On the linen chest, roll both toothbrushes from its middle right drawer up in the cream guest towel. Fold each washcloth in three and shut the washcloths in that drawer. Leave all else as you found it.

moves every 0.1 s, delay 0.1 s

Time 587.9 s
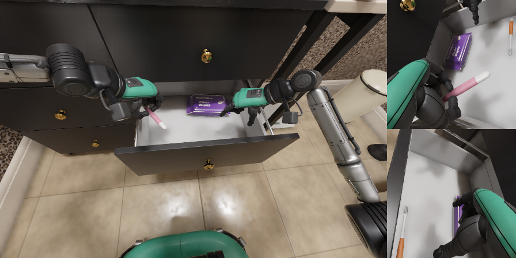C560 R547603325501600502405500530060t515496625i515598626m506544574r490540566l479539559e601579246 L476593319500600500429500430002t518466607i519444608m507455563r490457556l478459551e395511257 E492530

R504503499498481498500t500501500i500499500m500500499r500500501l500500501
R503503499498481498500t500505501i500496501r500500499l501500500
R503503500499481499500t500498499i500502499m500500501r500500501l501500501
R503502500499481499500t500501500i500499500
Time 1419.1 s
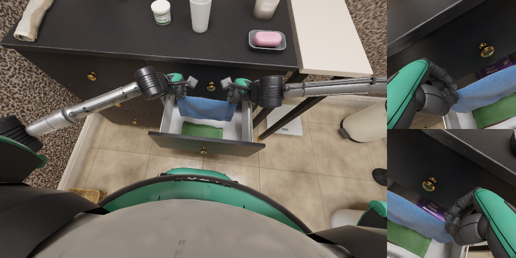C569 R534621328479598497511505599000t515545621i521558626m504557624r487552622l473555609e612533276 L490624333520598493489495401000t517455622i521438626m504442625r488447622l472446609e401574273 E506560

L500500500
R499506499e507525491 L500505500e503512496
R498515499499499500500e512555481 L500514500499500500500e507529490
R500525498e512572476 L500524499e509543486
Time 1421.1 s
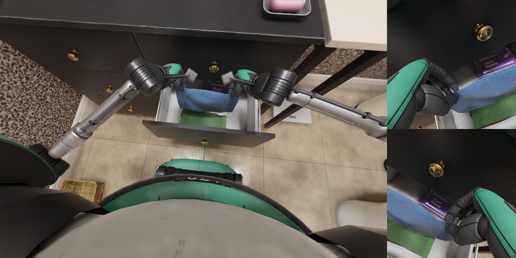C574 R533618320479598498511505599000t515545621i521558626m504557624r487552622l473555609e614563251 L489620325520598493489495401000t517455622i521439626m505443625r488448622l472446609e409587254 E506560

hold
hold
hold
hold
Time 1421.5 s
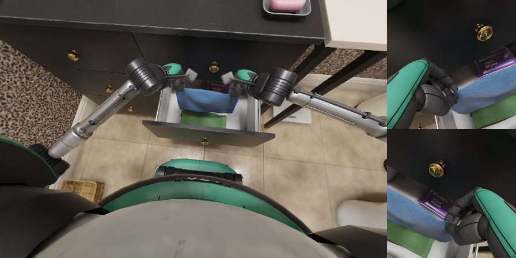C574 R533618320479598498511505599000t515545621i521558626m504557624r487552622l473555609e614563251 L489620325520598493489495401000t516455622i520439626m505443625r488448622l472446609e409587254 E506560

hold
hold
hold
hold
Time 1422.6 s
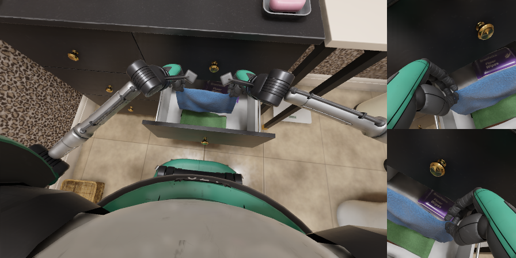C574 R533620321479598499510504599000t515545621i521558626m504557624r487552622l473555609e614564251 L489622326520598494489496401000t516455622i520439626m505443625r488448622l472446609e408587253 E506560

R498515506503500500500 L497515506504500500500
R498516506504500500500 L498516506504500500500
R499516505504500500500 L499516506504500500500
R500516505504500499500 L500516506504500499500
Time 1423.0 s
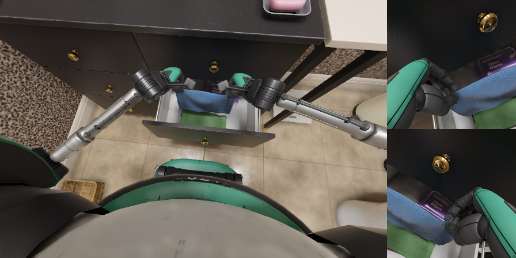C574 R532626324479598503510499600000t515545621i521559626m504557624r487552622l473555609e612567251 L488629328520598499489501401000t516455622i520439626m505443625r488448622l472446609e408587251 E506560

R500516505504499499500 L500516506504500499500
R501517506503499500500 L499516506503500500500
R501516507503500500500 L500516507503501500500
R501516507503500500500 L501516507
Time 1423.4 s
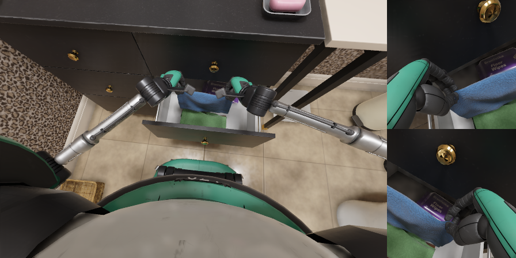C574 R532633326480598507509494599000t515545621i521559626m504557624r487552622l473555609e610570250 L488635331521598504489506401000t516455622i520439626m505443625r488448622l472446609e410588249 E506560

R500516505502500500500 L501516506502500500500
R501517503502500500500 L500516504502500500500
R500516501 L499517502
R500516499499500500500 L499517500500500500500
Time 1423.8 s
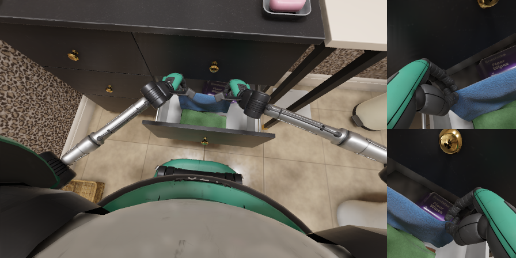C574 R532640329480597511509491599000t515545621i521559626m504557624r487552622l473555609e607573249 L488642334521598506489509401000t517455622i520439626m505443625r488448622l472446609e412590249 E506560

R500515497497500500500 L500516497498499500500
R500513492495501500500 L500513492495499500500
R499510487494501501500 L499510488493499501500
R499509485493501501500 L498509486493500501500
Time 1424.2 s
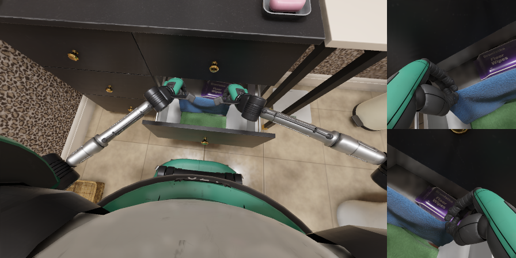C574 R532646327480598507510495599000t515545621i521559626m504557624r487552622l473555609e605575249 L488649332521598503489506401000t516455622i520439626m505443625r488448622l472446609e413591248 E506560

R499509485492500500500 L498509485493500501500
R499509486492500500500 L498509485492500501500e496498501
R499509486492500501500 L499509486492500501500e497498502
R499510487492500501500 L498510487492500501500e499499502
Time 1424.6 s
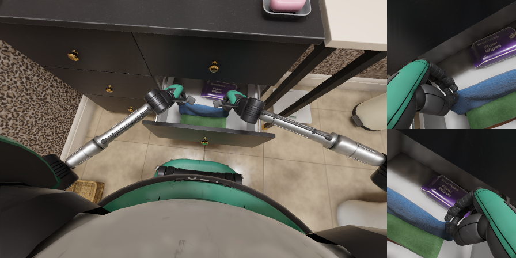C574 R532650321479598497510505599000t515545621i521558626m504557624r487552622l473555609e605576249 L488653326520598493489495401000t516455622i520439626m505443625r488448622l472446609e413590248 E506560

R499510488492500501500 L499511488492500501500e500500501
R499511488492500501500 L499512488492500501500
R500512489492500500500e498499504 L499512489492500500500
R499513490492501500500e497500505 L499513490492500501500
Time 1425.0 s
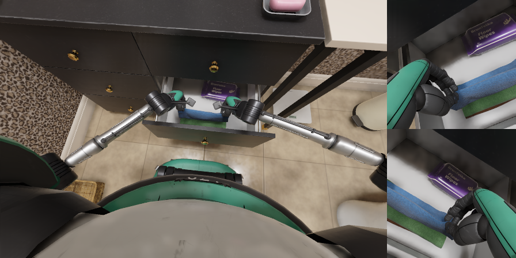C574 R531655315478596486510517598000t515545621i521558626m504557624r487552622l473555609e605576249 L487657320518597482490484402000t516455622i520439626m505443625r488448622l472446609e413590249 E506560

R499513491492501501500 L499513491492500501500
R499513491493500501500 L499513492492500501500
R500511493494500501500 L499511494493500500500
R500508495495500500500 L499509495495500500500
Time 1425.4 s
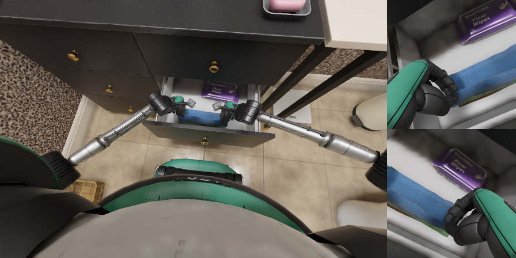C574 R530661311476594475510528596000t515544622i521558626m504557624r487552622l473555609e604576251 L486663316517594471490472404000t516456622i520439626m505443625r488448622l472446609e414591250 E506560

R500506497497500500500 L500507497497500500500
R500503499
R500501499499500500500
hold
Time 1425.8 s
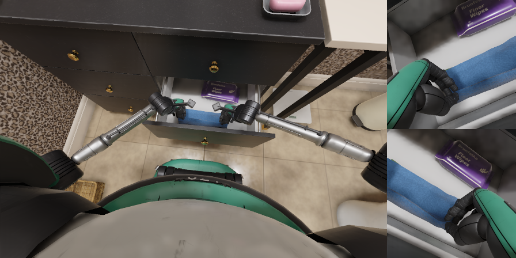C574 R530664309476593471510533594000t515544622i521558626m504557624r487552622l473555609e602577251 L486666314517592466490467406000t516456622i520439626m505443625r488448622l472446609e415591251 E506560

hold
R500500502 L499500501
R501501504 L500501503
R501502507 L500503506
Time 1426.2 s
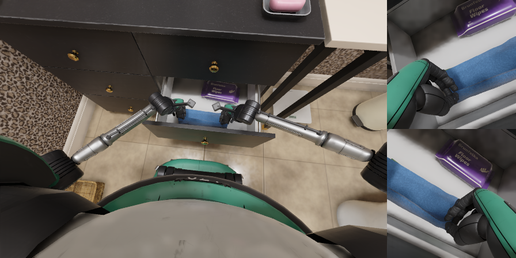C574 R530664310476592470510533594000t515544622i521558626m504557624r487552622l473555609e602577252 L486666315517593466490468406000t516456622i520439626m505443625r488448622l472446609e415591251 E506560

R501503509 L501503508
R501504511 L501504510
R501505512 L501504511499499501500
R501505512 L502505511
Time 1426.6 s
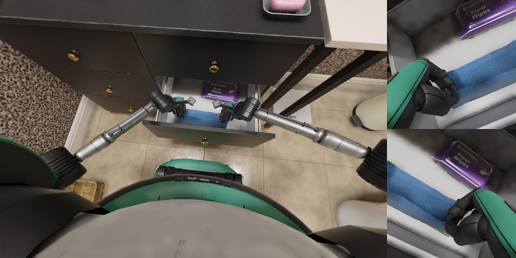C574 R531665313476592470510533594000t515544622i521558626m504557624r487552622l473555609e601578253 L486668318517593466490467406000t516456622i520439626m505443625r488448622l472446609e417591253 E506560

R502505512499500500500 L501505511499500500500
R502506512 L501506511
R501507512499500500500 L501506511499500500500
R502507511499500500500 L501507511499500500500
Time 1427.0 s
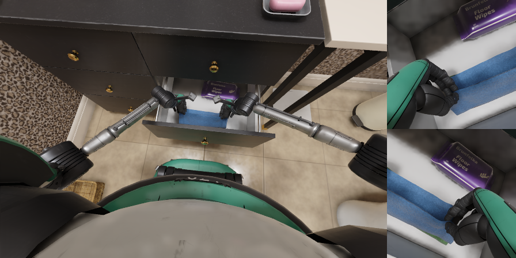C574 R531667318476592469509534593000t515544622i521558626m504557624r487552622l473555609e598578256 L487670322517592465490466406000t516456622i520439626m505443625r488448622l472446609e421592257 E506560

R501508510499500500500 L501508510499500500500
R501509509499500500500 L501508509499500500500
R501509509499500500500 L500509508498500500500
R502510509499500500500 L500510508
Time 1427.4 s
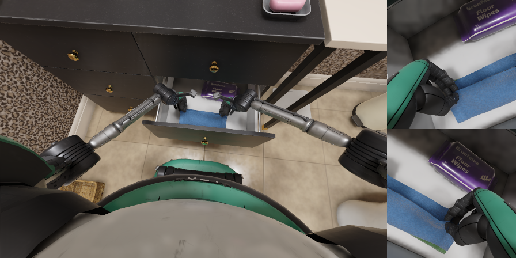C574 R531671322476591467509536593000t515544622i521558626m504557624r487552622l473555609e594579259 L487673327517591463490464407000t516456622i520439626m505443625r488448622l472446609e424592260 E506560

R501510508499500500500 L501510507499500501500
R501510506499500500500e491500508 L501510505499500501500
R501509504499500500500 L500508504499500500500
R501507503499501500500 L499507503499500500500
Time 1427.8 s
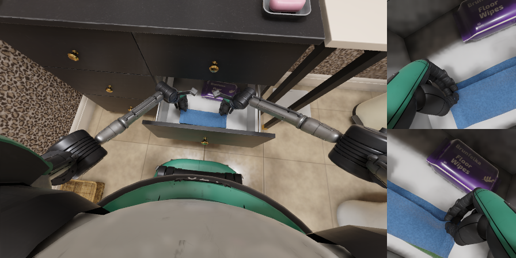C574 R532675325476590465509538592000t515544622i521558626m504557624r487552622l473555609e590580262 L488678329516591461490462408000t516456622i520439626m505443625r488448622l472446609e429592264 E506560

R500505502 L500504502
L500502501
L500501500
hold
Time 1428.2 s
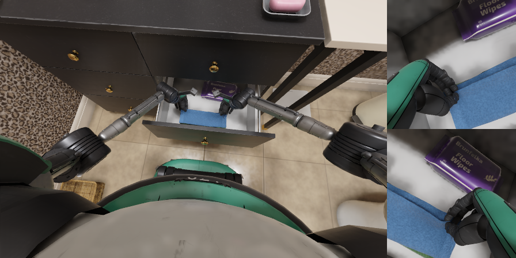C574 R532678326475590464510539591000t515544622i521558626m504557624r487552622l473555609e588581263 L488680330516590460490461408000t516456622i520439626m505443625r488448622l472446609e430592265 E506560

hold
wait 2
R500500500503499499500t503520491i499484494m500494498r500501500 L500500501503500500500t502479490i500518493m500508497
R500500501507499499500t502508497i500491497m500498500r500504500l500503500 L500499502507500499500t500491496i500512496m500504498r500496500l500497500
R500500502508500499500t501493502i500500499m500503501r500508500l500506500 L500499503509500499500t499507501i501502498m499497499r500492500l500494500
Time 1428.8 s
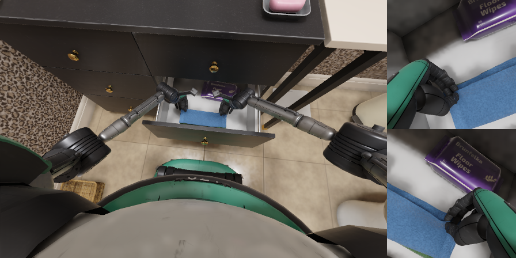C574 R532678326476591465509538592000t515544622i521558626m504557624r487553622l473555609e588581263 L488680331516591461490463408000t516456622i520439626m505443625r488448622l472446609e430592265 E506560

R501499503508500500500t500490503i500501500l500506500 L500498503508500499500t498510502i501502499m500498500l501494500
R500498504508500500500t500483502i499507499m500508500r500508500l499509500 L501498503507500499500t498516503i501495500m500492500r500492500l500493500
R500497503507500499500t500491501i500503500m500502500r500502500l500504500 L500497504507500499500t499511502i500496501m500496501r500496500l500495500
R499496502506500499500t500492500i500507500m500506500r500506500l500507500 L500496503506500499500t500509500i500492500m500493500r500492500l500492500
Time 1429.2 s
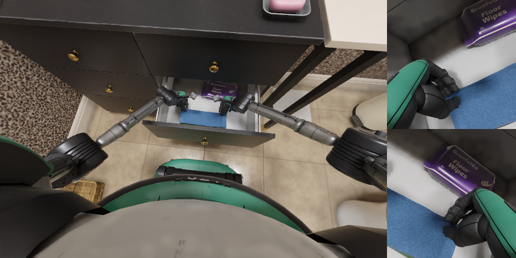C574 R532678328477594476510527596011t515534624i521560625m504561625r487561622l473562609e590582260 L488680332517594472490474404011t515466624i521440625m504439625r488440621l473439609e428593261 E506560

R499494502505500500500t500498500i500502500m500502500r500503500l500503500 L500494502505500500500t500501500i500499500m500499500r500498500l500497500
R500490501504500500500t500496500i500505500m500505500r500506500l500506500 L500490501504500500500t500503500i500496500m500496500r500495500l500494500
R500487500503500500500t500498500i500502500m500502500r500503500l500503500 L500487500503500500500t500501500i500498500m500498500r500498500l500497500
R500488498t500497500i500503500m500503500r500503500l500503500 L499487498502500500500t500502500i500497500m500497500r500497500l500497500
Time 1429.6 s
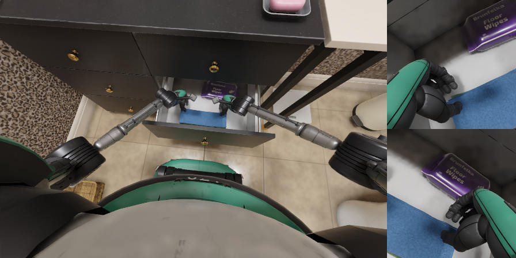C574 R532675329478596483510519598023t515528624i521566625m504566625r487566622l472568609e591582258 L488677334518596479490481402024t515473625i521434626m504434625r488434622l472432610e426593259 E506560

R501489496501500500500r500502500 L499488497m500499500e490498497
R502486494501500500500 L497486496501500500500t500502500m500499500r500498500l500498500e487497496
R503482492501500500500t500499500i500501500m500501500r500501500l500501500 L496482495502500500500i500499500m500499500
R503479491501500500500t500499500e516491494 L495479493
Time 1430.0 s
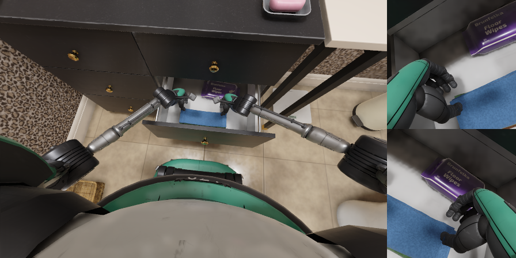C574 R533670328478596486510517598029t515525624i521569625m504569625r487569622l472571609e595581255 L487671333518597482490483402028t515475625i521431626m504431625r488431622l472429610e422593257 E506560

R502479491501500500500i500501500m500501500r500501500l500501500e515491495 L496480493501500499500m500499500
R502484493501500500500e511493495 L496484495501500499500
R502489495 L497489497
R501494497 L499494498
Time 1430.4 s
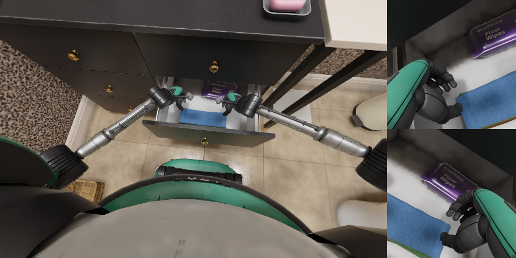C574 R534662325478597488510515598030t515524624i521570625m504570625r487570622l472572609e601577253 L486664330519597484490486402030t515476624i521431626m504430625r488430622l472428609e417591254 E506560

hold
hold
hold
R500493499501500500500 L499493499
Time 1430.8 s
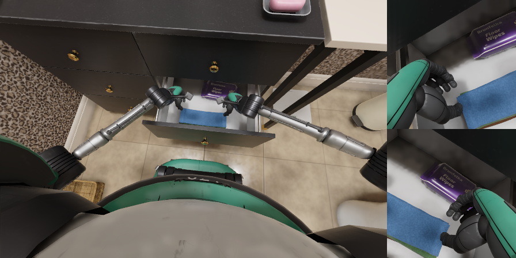C574 R534660324478597488510515598031t515524624i521570625m504570625r487571622l472572609e602577252 L485662330519597484490486402030t515476624i521431626m504430626r488430622l472428609e416591253 E506560

R501486498 L498485498501500500500
R503477497501500500500 L496476496
R504470496501500501500 L496469495502500499500
R504462494502500501500 L495462495
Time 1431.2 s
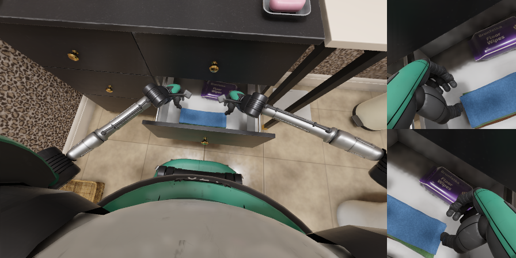C574 R535653323478597489510513599031t515524624i521570625m504570625r487571622l472572609e605575251 L484655329519597485490487401030t515476624i521431626m504430626r488430622l472428609e414590252 E506560

R504458493502500501500e519481495 L494458494502500499500
R504455493503500501500 L494455494503500499500
R503455493503500501500 L495455493503500498500e481488498
R503456493504500500500 L496454493504500498500e482487499
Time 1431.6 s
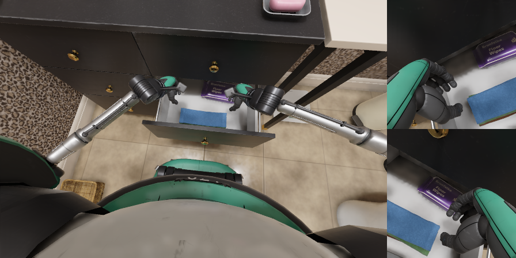C574 R537636320477597494510509599031t515524624i521570625m504570625r487571622l472572609e612568248 L482638326521597489490491401030t515476624i521431626m504430626r488430622l472428609e406586250 E506560

R503456494504500500500 L495455493504500499500
R503459495504500501500 L496460493504500499500
R502465495503500501500 L497465495503500499500
R502474496503500500500 L498473497503500499500
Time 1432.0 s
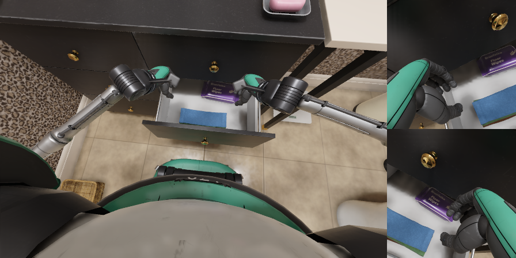C574 R539618318476597500511503599031t515524624i521570625m504570625r487571622l472572609e618561245 L480620324523597495490498401030t515476624i521431626m504430626r488430622l472428609e400581249 E506560

R501482498 L498481498
R500491499 L499490498
R500496500
R500499500
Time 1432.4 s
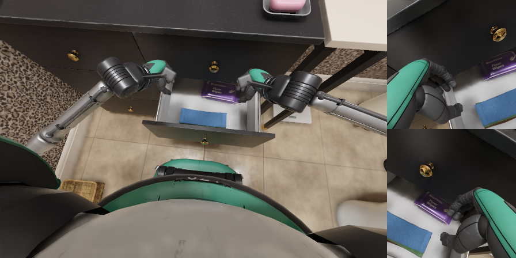C574 R539612317476597502511501599031t515524624i521570625m504570625r487571622l472572609e620558244 L480613323524597497490500400030t515476624i521431626m504430626r488430622l472428609e397579249 E506560

hold
B499500500
B493503500
B481509500
B468516500
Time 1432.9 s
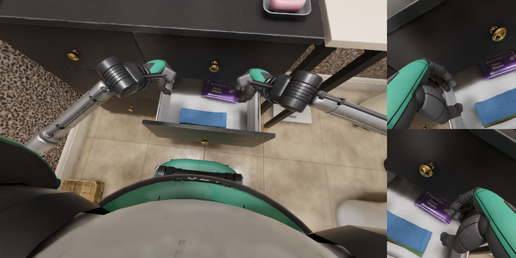C574 R539612316476597502510501599031t515524624i521570625m504570625r487571622l472572609e620558243 L479613323523597497490499401030t515476624i521431626m504430626r488430622l472428609e397579248 E506560

B458522500
B451525500
B448526500
B450524500
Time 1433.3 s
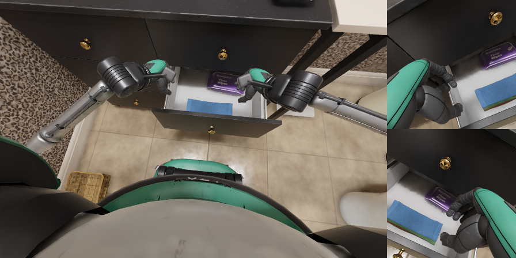C574 R539612317476597502510501599031t515524624i521570625m504570625r487571622l472572609e620558244 L480613323524597497490500401030t515476624i521431626m504430626r488430622l472428609e398579249 E506560

B457522500
B466517500
B478511500
hold
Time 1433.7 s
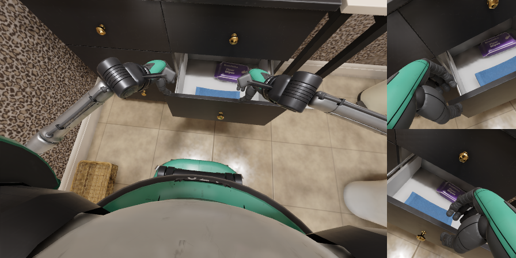C574 R539611317476597502510500599031t515524624i521570625m504570625r487571622l472572609e621558245 L480613323524597498490500401030t515476624i521431626m504430626r488430622l472428609e398580250 E506560

hold
hold
hold
hold
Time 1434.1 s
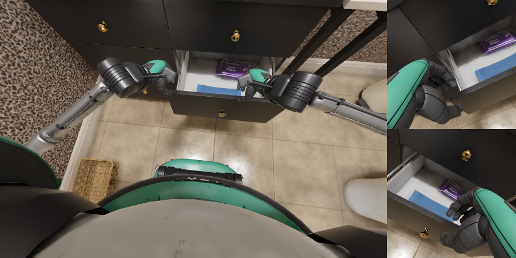C574 R539612317476597502510501599031t515524624i521570625m504570625r487571622l472572609e620558243 L479613323524597497490499401030t515476624i521431626m504430626r488430622l472428609e397579248 E506560

hold
hold
hold
R500504500e498510497 L500504500e503507498
